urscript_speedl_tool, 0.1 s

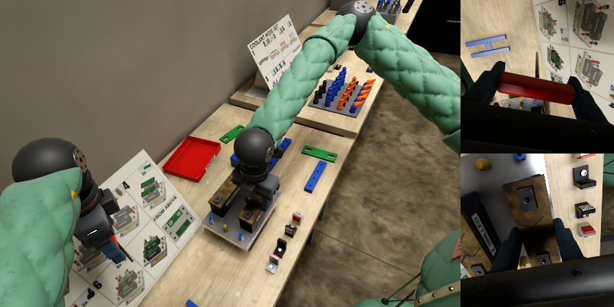R 8 605 422, -1 100 0, 83 1 -56, 43. L -285 458 256, 0 100 0, -53 0 85, 83. Base. Camera 738, -7 70 72, 99 11 0

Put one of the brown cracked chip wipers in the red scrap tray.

speedl(in_tool([0.005, -0.002, -0.049, 0.02, 0.00, -0.03]), a=5) # right
rq_move(179) # right
speedl(in_tool([0.000, 0.000, 0.000, 0.00, 0.00, 0.00]), a=5) # left
rq_move(116) # left
set_base([0.000, 0.000, 0.00])
